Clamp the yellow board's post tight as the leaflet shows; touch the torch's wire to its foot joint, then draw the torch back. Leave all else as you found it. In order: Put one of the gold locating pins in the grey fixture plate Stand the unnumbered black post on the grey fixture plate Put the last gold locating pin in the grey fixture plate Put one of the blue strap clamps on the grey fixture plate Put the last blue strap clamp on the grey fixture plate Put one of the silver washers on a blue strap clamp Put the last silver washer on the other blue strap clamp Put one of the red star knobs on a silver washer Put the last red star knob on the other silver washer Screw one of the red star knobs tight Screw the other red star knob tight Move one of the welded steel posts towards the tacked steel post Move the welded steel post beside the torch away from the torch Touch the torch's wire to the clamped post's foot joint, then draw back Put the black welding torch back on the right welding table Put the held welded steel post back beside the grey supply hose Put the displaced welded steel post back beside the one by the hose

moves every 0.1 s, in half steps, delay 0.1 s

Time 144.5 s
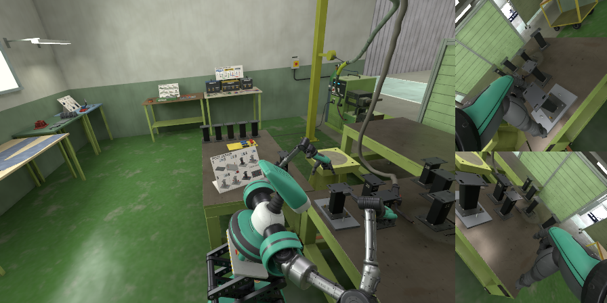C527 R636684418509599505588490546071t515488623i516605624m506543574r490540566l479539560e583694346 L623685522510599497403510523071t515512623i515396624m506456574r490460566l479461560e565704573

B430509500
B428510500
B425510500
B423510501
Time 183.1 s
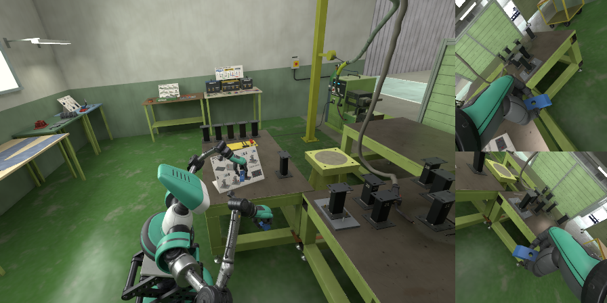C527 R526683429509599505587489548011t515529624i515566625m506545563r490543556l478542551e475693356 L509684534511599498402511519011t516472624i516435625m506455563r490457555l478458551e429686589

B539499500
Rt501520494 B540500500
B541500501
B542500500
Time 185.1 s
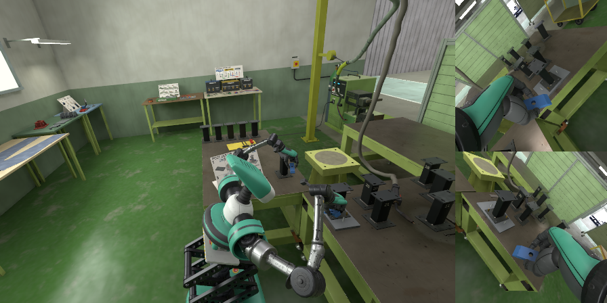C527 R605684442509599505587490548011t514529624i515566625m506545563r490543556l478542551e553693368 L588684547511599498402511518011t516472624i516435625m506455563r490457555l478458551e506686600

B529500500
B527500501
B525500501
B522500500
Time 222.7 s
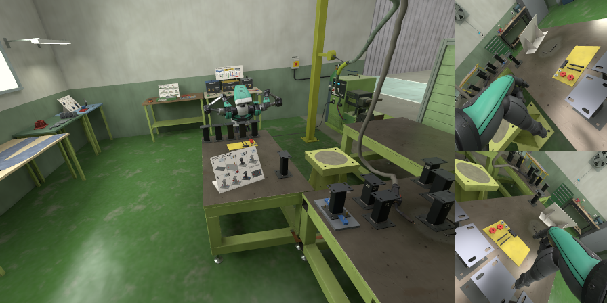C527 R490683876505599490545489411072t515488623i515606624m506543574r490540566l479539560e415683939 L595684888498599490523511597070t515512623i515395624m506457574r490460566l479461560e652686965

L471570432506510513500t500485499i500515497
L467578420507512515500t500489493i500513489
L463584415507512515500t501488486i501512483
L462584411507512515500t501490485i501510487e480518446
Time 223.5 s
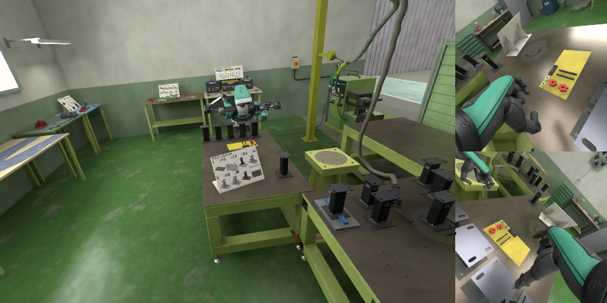C527 R490683876505599490545489411072t515488623i515606624m506543574r490540566l479539560e415683939 L580715856483598504536503593025t516482607i516426607m506457574r490460566l479461560e645692946

L447576410503506495500i500503499m500500499l500500499e432514423
L445576409497502491500t500499500i500501500m500499500l500499500e429518431
L443572409489500487500t500499500i500503500e424518435
L441572412487500485500t501495499i501506499m500500498r500500497l500499498e420518442
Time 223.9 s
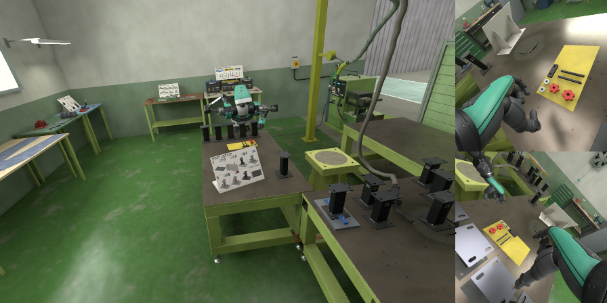C527 R490683876505599491545489411072t515488623i515606624m506543574r490540566l479539560e415683939 L570730838487599508539498592022t516480606i517428607m506456574r490460566l479461559e632695930

L441570418485500486500t500501500i500501500m500501500r501500500l501500500e417520447
L446574425485498486500t501500500i500497500r500500501
L460576442488498489500l500500501
L475576462l500500501
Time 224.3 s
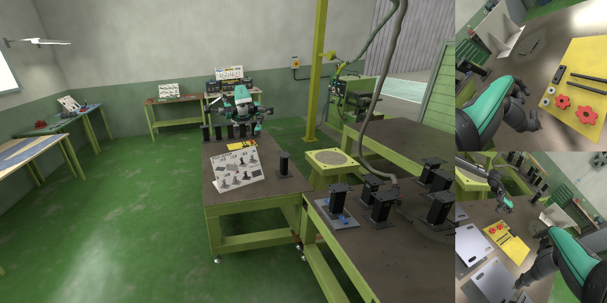C527 R490683876505599490545489411072t515488623i515606624m506543574r490540566l479539560e415683939 L559745822497600499539502592021t517479606i517429607m506457574r490460566l479461559e615699919

L489566480495500497500
L495552491m500499500
L499530498
hold
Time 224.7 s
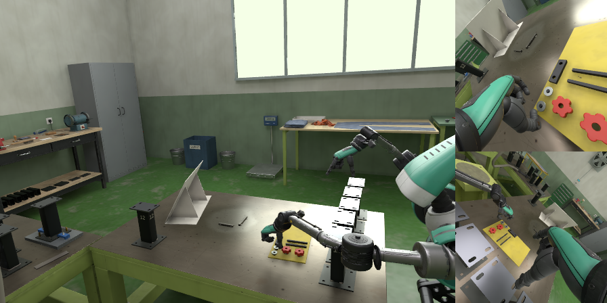C515 R629624590489599501401489509072t515488623i515606624m506543574r490540566l479539560e722624619 L545699564499600503557503418021t517478606i517427607m506456574r490460566l479461560e600648468

hold
hold
hold
Le502490501
Le502474504
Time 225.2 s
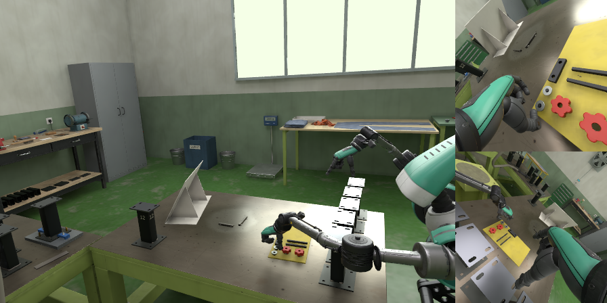C515 R629624590489599501401489509072t515488623i515606624m506543574r490540566l479539560e722624619 L545699564498600503557504418021t517478606i517427607m506456574r490460566l479461560e600648468

Le504460508
Le505456509
Le508456509
Le509456518
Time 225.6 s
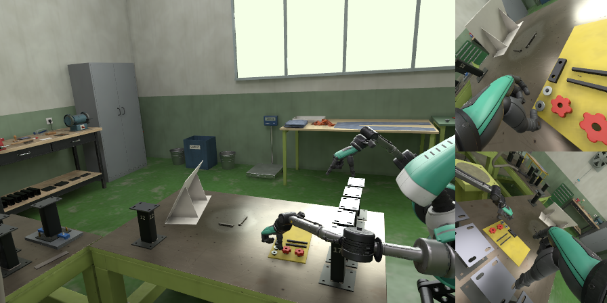C515 R629624590490599501401489509072t515488623i515606624m506543574r490540566l479539560e722624619 L545699564498600503557504418021t517478606i517427607m506456574r490460566l479461560e601639470

Le512458517
Le513462519
Le514466517
Le515468523
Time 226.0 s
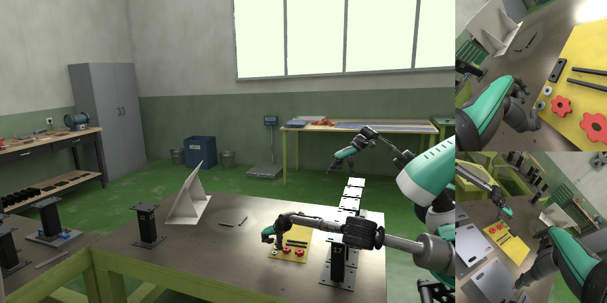C515 R629624590489599501401489509072t515488623i515606624m506543574r490540566l479539560e722624619 L545699564498600503557504418021t517478606i517427607m506456574r490460566l479461560e603633472

Le517470524
hold
hold
hold
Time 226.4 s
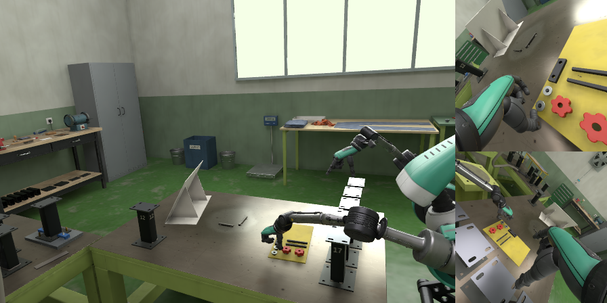C515 R629624590490599501401489509072t515488623i515606624m506543574r490540566l479539560e722624619 L545699564498600503557504418021t517478606i517427607m506456574r490460566l479461560e606628476

L498516499
L497532500
L500536500e490528502
L500528500e493522499
L501522498e494518498
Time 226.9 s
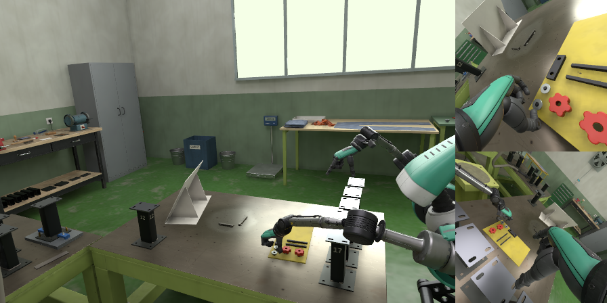C515 R629624590489599501401489509072t515488623i515606624m506543574r490540566l479539560e722624619 L544704564498600503557503418021t517478606i517427607m506456574r490460566l479461560e605631477

L500520500e496518499
L500512500e496512502
Le497506500
hold
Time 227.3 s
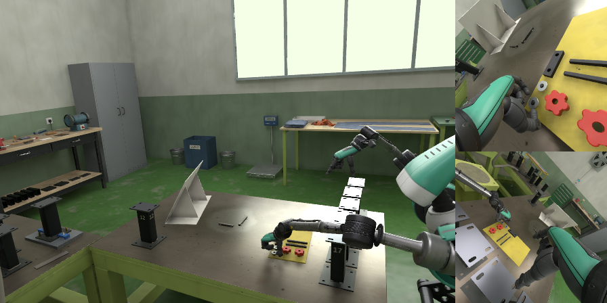C515 R629624590490599501401489509072t515488623i515606624m506543574r490540566l479539560e722624619 L544708564498600503557503418021t517478606i517427607m506456574r490460566l479461560e604634476

hold
hold
hold
L501502498
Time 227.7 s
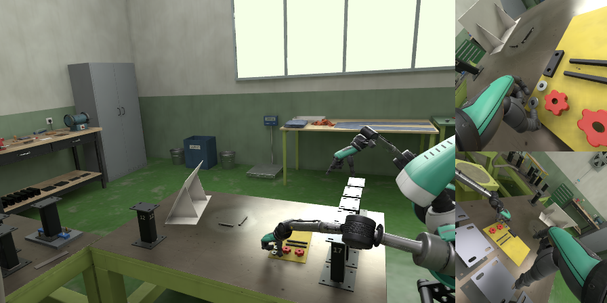C515 R629624590489599501401489509072t515488623i515606624m506543574r490540566l479539560e722624619 L544708564498600503557504418021t517478606i517427607m506456574r490460566l479461560e604634476

L501504498
hold
hold
hold
R489510517503486513500t500505501i500495501 L500498500t500495500i500505500
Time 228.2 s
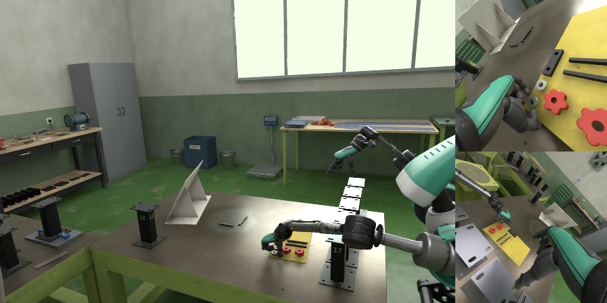C515 R629624590489599501401489509072t515488623i515606624m506543574r490540566l479539560e722624619 L545709563498600503557504418021t517478606i517427607m506456574r490460566l479461560e604634476

R475522534504472524500t500511501i500489501e527552514
R461538548505460535500t500513501i500489501
R451546547505454538500t500511499i500488496 Li500505500
R434560539503458528500t500510493i500486487 Lt500499500i501505500
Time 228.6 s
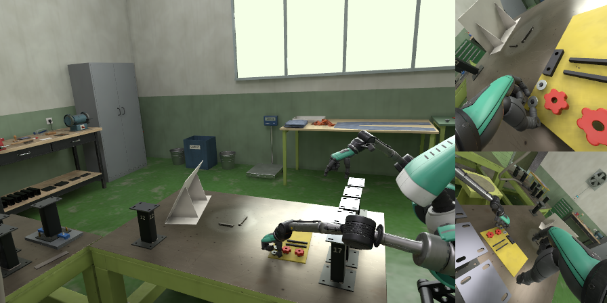C515 R622629596473596500404473489054t516500624i515594625m506544574r490540566l479539560e728634622 L545709564498600503557504418014t517474606i517432607m506456574r490460566l479461560e604634476

R420568528499464514500t500512486i501486483 L500496500t500499500e498504496
R406576508494470501500t500511484i501489487 L498486499t500497500i500500501e496502492
R403578492495474493500t500509488 L500470497t500500499i500501500e495496488
R401578478495476491500i500497499 L503442497t500498499i500503499m500500498r500500497l500500498e497484479
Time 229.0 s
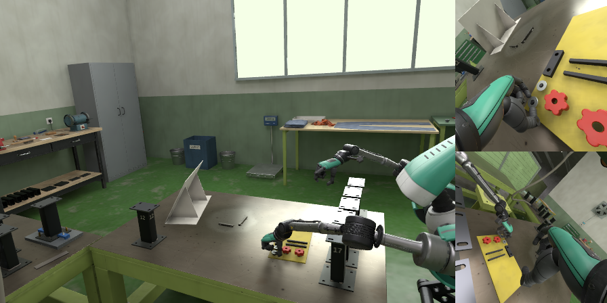C515 R606643600467594491412466467030t516514610i516576608m506544574r490540566l479539560e717637623 L544707564498600503557504418012t517472607i518435608m506456574r490460566l479461560e603634475

R402576474495476491500t500503498i500497500 L505420491t500500499m500500497e496474471
R401576470495476491500t501502500i500499500 L508404468501502496500t500498500m500500497r500500497l500500497e495460449
R400578467495478491500t500503500i500497499m500500499r500500499l500500499 L514402442500506490500m500500497r500500497e496452429
R401576460499496489500t500501500i500499500m500500501r500500501l501500500 L518400422500510487500m500500497l501500498
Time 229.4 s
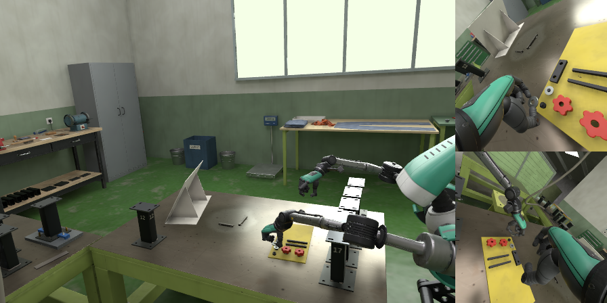C515 R586659595476596482417471453025t516519607i516574608m506544574r490540566l479539560e695639619 L546691560500600503556503417012t517473606i517436608m506456571r490460563l478461557e603627465

R402576453506518484500i500499500m500500501r499500500 L526404412501512486500t500498499i501504498r500499498l500499498
R402572445512536482500t500503499i500497499m500500498r500500498l500500499 L528408409500510484500m500500498r500499498
R399568443514546480500t500499500i500499500m499500500r500500499l499500500e404470434 L529406412500510484500t500497498i501505498m500500498r500499498l500499498e511470418
R402566443515548481500t500502500i500498500m500500499l500500499e403468417 L534406414497506485500m500500498r500499498l500499498e519466430
